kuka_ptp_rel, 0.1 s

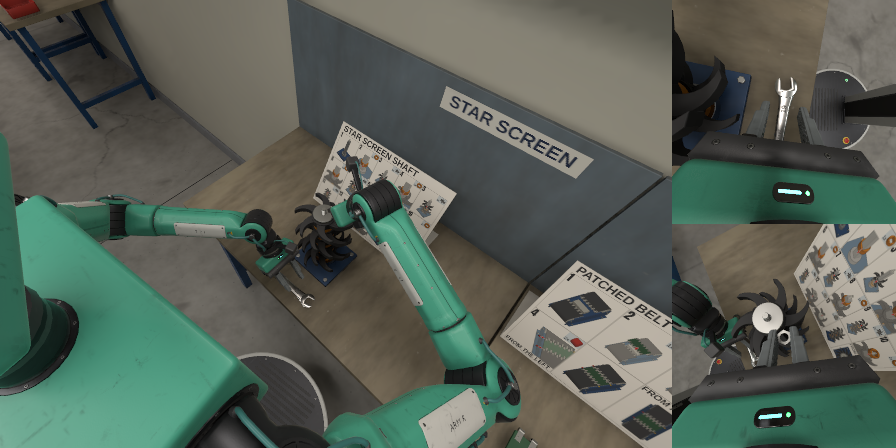R joints 50 29 -56 113 -121 77 2, 553 -4 293, 24 52 -82, 91 -41 1, 18. L joints 23 37 -59 110 -120 64 -43, 403 55 65, -7 -54 -84, -99 12 0, 42. Torso joints 779. Base. Camera 147 -255 956, 46 30 -83, 57 -82 2

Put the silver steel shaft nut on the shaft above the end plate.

R: PTP_REL {A1 0.75, A2 -0.99, A3 -0.33, A4 -0.46, A5 1.31, A6 0.34, A7 -1.67}
R: GRIP(0.0)
